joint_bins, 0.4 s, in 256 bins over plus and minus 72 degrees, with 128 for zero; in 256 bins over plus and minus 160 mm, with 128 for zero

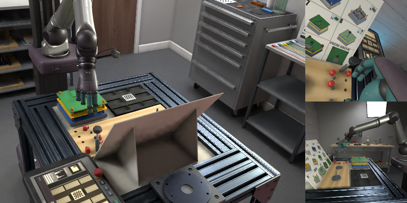R joints -16 38 -34 75 17 36 5, 699 -70 996, -1 0 -100, 93 -36 0, 46, tips 15 17 124, 24 77 125, 6 77 125, -10 40 66, -21 40 59. Torso joints 615. Base. Camera 1597 -443 1643, -69 49 -53, 53 84 9

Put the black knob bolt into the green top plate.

135 144 126 101 129 141 140 120 128 128 128 128 128 128 128 128 128 128 128 128 128 128 128 128 128 128 128
